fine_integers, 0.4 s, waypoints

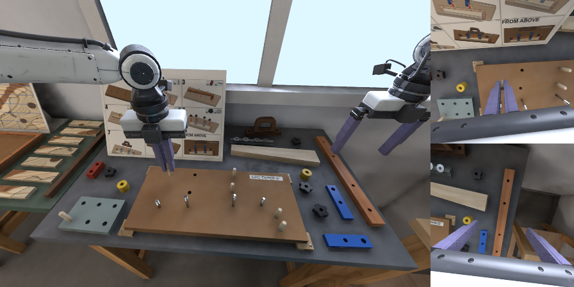R 502 -403 111, 0 0 -100, 0 -100 0, 128. L 440 143 90, -1 1 -100, 5 -100 -1, 9. Base. Camera 153 3 440, 74 3 -67, 3 -100 0
50212,-40254,11148,31411,-7,6,12800,44003,14292,8962,-31335,-798,111,859,0,0,0

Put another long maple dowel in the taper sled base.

50195,-40280,11189,31428,-7,8,12800,46142,8003,7952,-31384,-753,38,0,-14,28,-1
